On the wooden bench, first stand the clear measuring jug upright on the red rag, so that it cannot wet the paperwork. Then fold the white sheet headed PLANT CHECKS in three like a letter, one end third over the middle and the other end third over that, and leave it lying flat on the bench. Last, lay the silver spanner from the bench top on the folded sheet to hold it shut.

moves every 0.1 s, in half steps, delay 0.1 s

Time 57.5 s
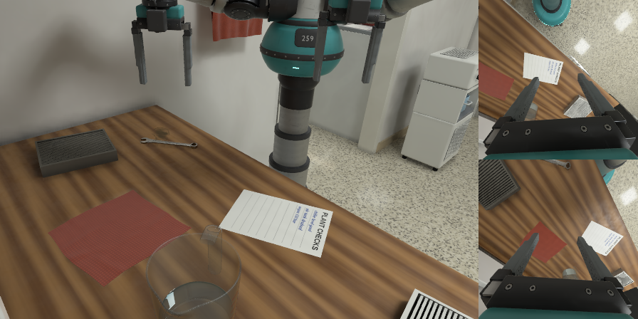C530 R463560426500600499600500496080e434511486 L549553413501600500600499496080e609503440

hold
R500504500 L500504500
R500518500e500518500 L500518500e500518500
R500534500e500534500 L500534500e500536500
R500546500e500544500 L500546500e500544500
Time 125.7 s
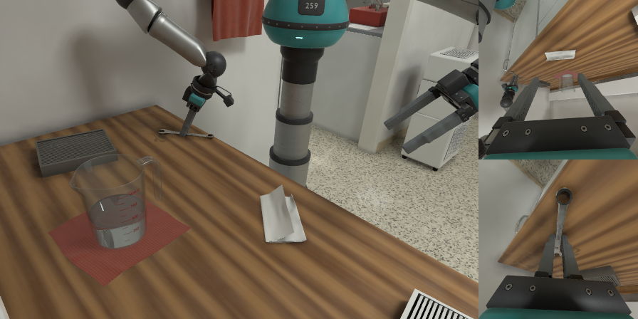C530 R459622492460591508482500402013e431525496 L574575400428569502501504400080e644526460

R501472493
R506474467500490500500
R512482440500480500500
R514488426501478501500
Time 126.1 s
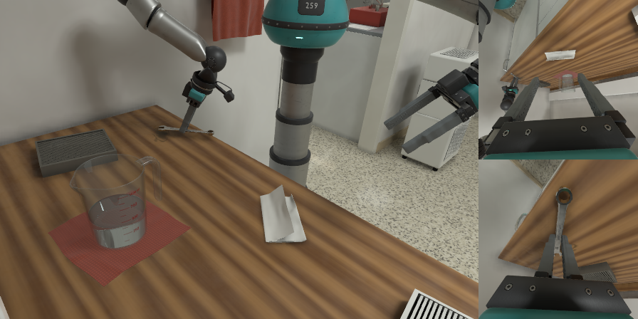C530 R460617487460591506487500401013e431523495 L574575400428569502501504400080e644526460

R515490422500476500500e512502454
R519488423500474500500
R525488425500472500500
R538488429500464500500
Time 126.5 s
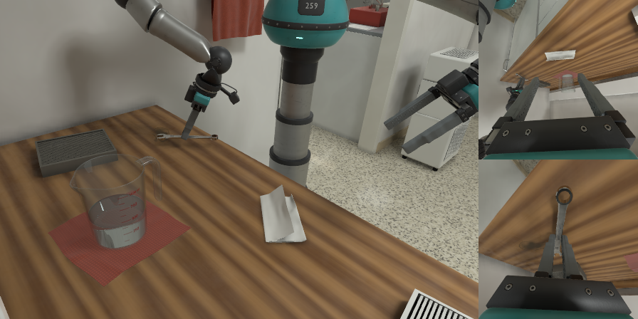C530 R463615472459591500503501400013e433524488 L574575400428569502501504400080e644526460

R549486429499456499500
R555486431499454499500
R558484431499452499500
R559484432500452500500
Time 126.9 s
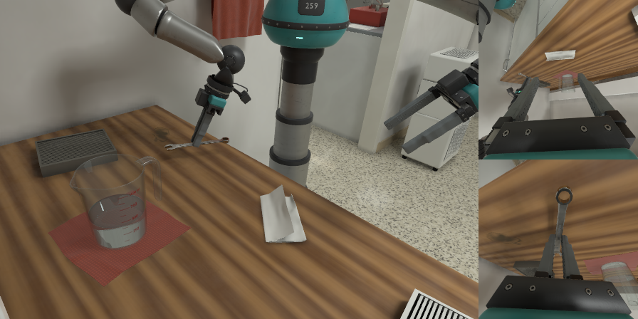C530 R475612455463592485538501408013e440526474 L574575400428569502501504400080e644526460

R559486432500452500500
R559486432499454499500e531488452
R559484432499454499500
R561484434500452500500
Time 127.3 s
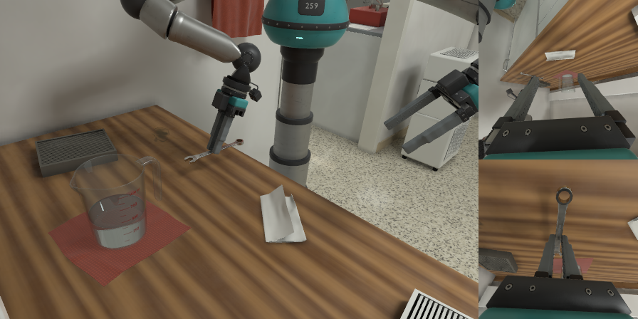C530 R488608439470591472569500427013e447524463 L574575400428569502501504400080e644526460

R561486434500452500500
R560486435500454497500
R560486435500454497500
R555490437500458500500
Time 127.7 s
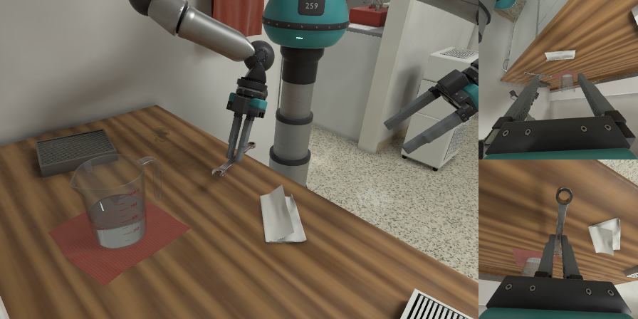C530 R502605425482592464590500456013e453520456 L574575400428569502501504400080e644526460

R551496438500464500500
R547502440499470499500
R541506443499472499500
R540506445500474500500
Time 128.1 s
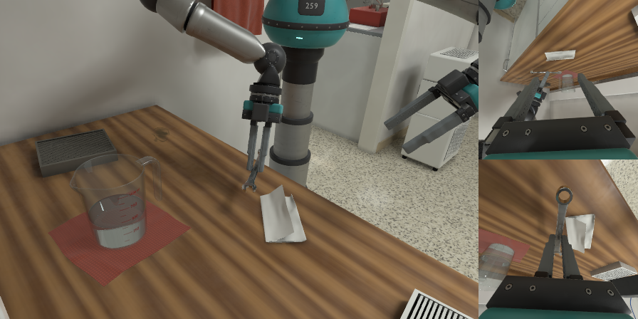C530 R512605413491592461598500479013e459519451 L574575400428569502501504400080e644526460

R541506443500474500500
R541506443499474499500
R537506447499476499500
R521502468500486500500
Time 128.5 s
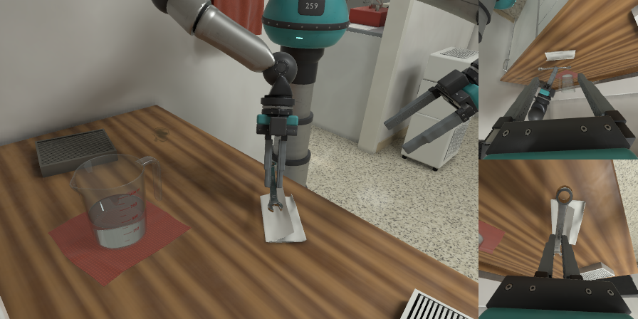C530 R522606399501592460600500502013e468519446 L574575400428569502501504400080e644526460

R507500490
hold
hold
hold
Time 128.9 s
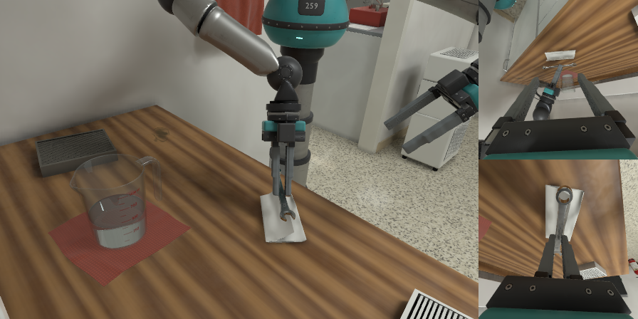C530 R524606396502592460600500506013e469519445 L574575400428569502501504400080e644526460

R501518493500502500500
R502534486500504500500
R504536490
R507532498
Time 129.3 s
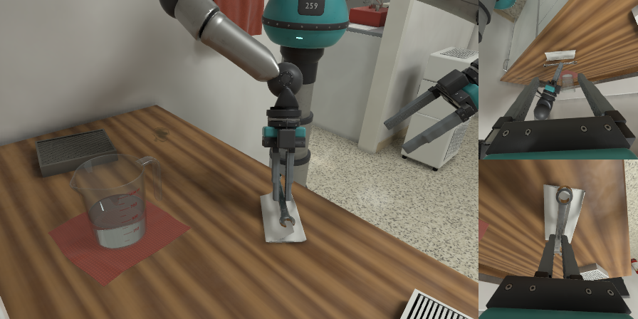C530 R524610394501592460600500504013e471522445 L574575400428569502501504400080e644526460

R507528501
R507524501
R507520498
R506518500
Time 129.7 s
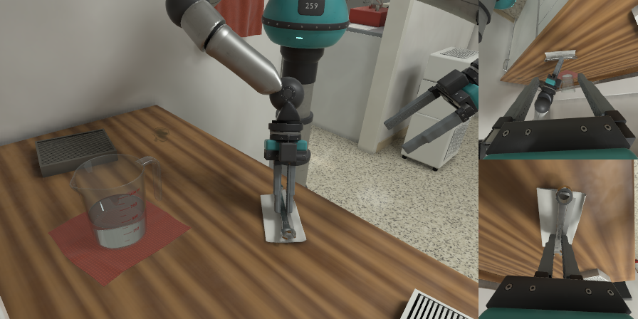C530 R526617394501592460600500504013e475527444 L574575400428569502501504400080e644526460

R501514501
R501510501500500500511
R500506500
hold
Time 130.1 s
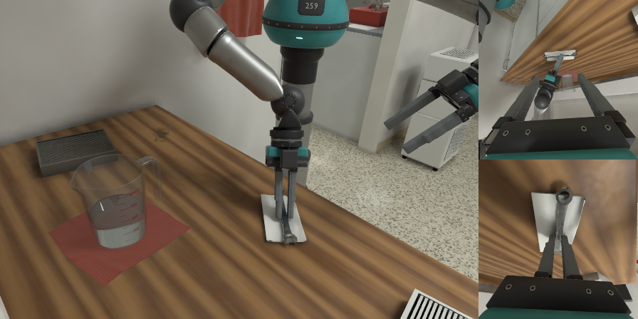C530 R526620394501592460600500504017e476528444 L574575400428569502501504400080e644526460

hold
R500500500
hold
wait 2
R500482500
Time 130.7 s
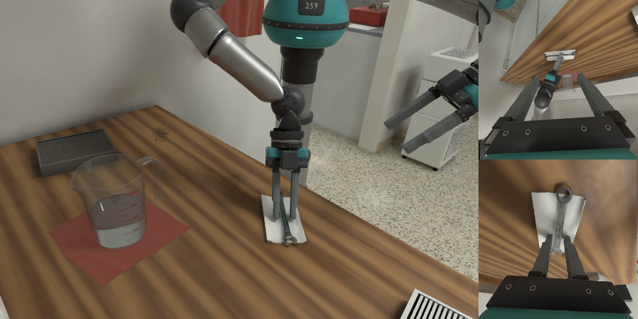C530 R526620394501592460600500504024e476528444 L574575400428569502501504400080e644526460

R500462500e491470495
R500444500
R499432501500500500511
R495424512
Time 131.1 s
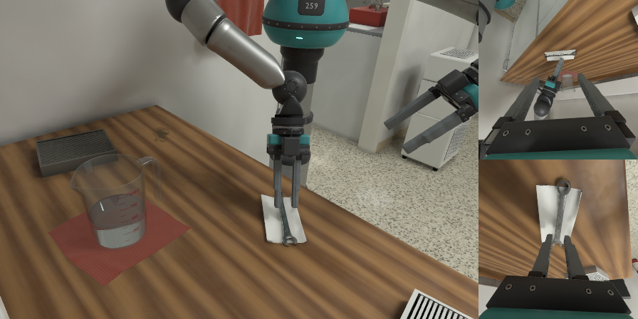C530 R526611394501592460600500504024e474523444 L574575400428569502501504400080e644526460

R494424527500500500531
R490426543
R487428553501500501537
R484428559
